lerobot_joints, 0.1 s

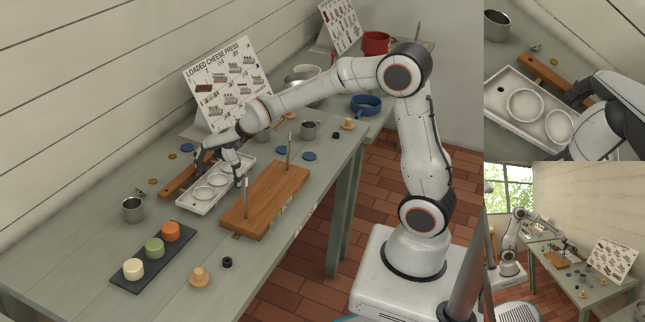R joints 8 13 112 2 20 -14, 667 -59 875, 0 0 -100, 100 -9 0, 110, tips 21 1 177, 34 132 178, 9 132 178, -14 57 94, -31 56 85. Torso joints 419. Camera 95 1032 1772, 34 -75 -56, -91 -41 0
{"j1.pos": 8.3, "j2.pos": 13.4, "j3.pos": 112.3, "j4.pos": 2.0, "j5.pos": 20.1, "j6.pos": -14.4, "grip.pos": 81, "thumb_x.pos": 21.4, "thumb_y.pos": 1.1, "thumb_z.pos": 177.1, "index_x.pos": 33.5, "index_y.pos": 131.9, "index_z.pos": 178.3, "middle_x.pos": 8.7, "middle_y.pos": 132.5, "middle_z.pos": 177.9, "ring_x.pos": -14.2, "ring_y.pos": 56.9, "ring_z.pos": 93.9, "little_x.pos": -30.5, "little_y.pos": 55.5, "little_z.pos": 84.9, "t1.pos": 418.7}

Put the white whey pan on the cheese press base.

{"j1.pos": 8.3, "j2.pos": 13.4, "j3.pos": 112.3, "j4.pos": 2.0, "j5.pos": 20.1, "j6.pos": -14.4, "grip.pos": 76, "thumb_x.pos": 21.4, "thumb_y.pos": 3.1, "thumb_z.pos": 177.1, "index_x.pos": 33.5, "index_y.pos": 127.9, "index_z.pos": 178.3, "middle_x.pos": 8.7, "middle_y.pos": 127.5, "middle_z.pos": 177.9, "ring_x.pos": -14.4, "ring_y.pos": 57.6, "ring_z.pos": 93.6, "little_x.pos": -30.0, "little_y.pos": 56.2, "little_z.pos": 84.5, "t1.pos": 418.7}
